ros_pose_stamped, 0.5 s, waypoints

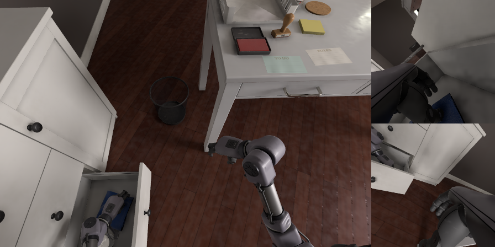R 355 -223 487, 0 0 -100, 76 64 0, 60, tips 15 9 125, 24 84 125, 5 84 125, -11 40 66, -27 37 60. L 383 267 154, 25 -16 -96, -75 60 -29, 34, tips 15 -23 124, 23 -72 125, 5 -72 125, -11 -40 66, -27 -38 60. Base. Head -20 62. Camera 221 -22 1145, 44 -16 -88, -34 -94 0
right_pose: {position: {x: 0.3553, y: -0.2228, z: 0.4866}, orientation: {x: -0.421, y: -0.907, z: 0.001, w: 0.001}}
right_gripper: {position: 0.0603}
right_thumb: {thumb_x: 0.0155, thumb_y: 0.0089, thumb_z: 0.1245}
right_index: {index_x: 0.0239, index_y: 0.0841, index_z: 0.1254}
right_middle: {middle_x: 0.0050, middle_y: 0.0842, middle_z: 0.1252}
right_ring: {ring_x: -0.0113, ring_y: 0.0398, ring_z: 0.0663}
right_little: {little_x: -0.0270, little_y: 0.0373, little_z: 0.0599}
left_pose: {position: {x: 0.3832, y: 0.2674, z: 0.1544}, orientation: {x: -0.429, y: 0.891, z: -0.126, w: 0.077}}
left_gripper: {position: 0.0340}
left_thumb: {thumb_x: 0.0147, thumb_y: -0.0226, thumb_z: 0.1241}
left_index: {index_x: 0.0227, index_y: -0.0715, index_z: 0.1250}
left_middle: {middle_x: 0.0050, middle_y: -0.0715, middle_z: 0.1250}
left_ring: {ring_x: -0.0113, ring_y: -0.0402, ring_z: 0.0659}
left_little: {little_x: -0.0271, little_y: -0.0378, little_z: 0.0595}
base: {forward: 0.0000, left: 0.0000, turn_left: 0.000}
head: {pan: -0.350, tilt: 1.081}

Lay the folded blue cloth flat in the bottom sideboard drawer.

right_gripper: {position: 0.0602}
right_thumb: {thumb_x: 0.0156, thumb_y: 0.0089, thumb_z: 0.1245}
right_index: {index_x: 0.0238, index_y: 0.0847, index_z: 0.1254}
right_middle: {middle_x: 0.0050, middle_y: 0.0850, middle_z: 0.1244}
right_ring: {ring_x: -0.0113, ring_y: 0.0396, ring_z: 0.0666}
right_little: {little_x: -0.0270, little_y: 0.0373, little_z: 0.0602}
left_pose: {position: {x: 0.3872, y: 0.2648, z: 0.1557}, orientation: {x: -0.429, y: 0.891, z: -0.126, w: 0.078}}
left_gripper: {position: 0.0481}
left_thumb: {thumb_x: 0.0147, thumb_y: -0.0152, thumb_z: 0.1241}
left_index: {index_x: 0.0238, index_y: -0.0787, index_z: 0.1250}
left_middle: {middle_x: 0.0050, middle_y: -0.0780, middle_z: 0.1250}
left_ring: {ring_x: -0.0115, ring_y: -0.0402, ring_z: 0.0660}
left_little: {little_x: -0.0271, little_y: -0.0378, little_z: 0.0596}
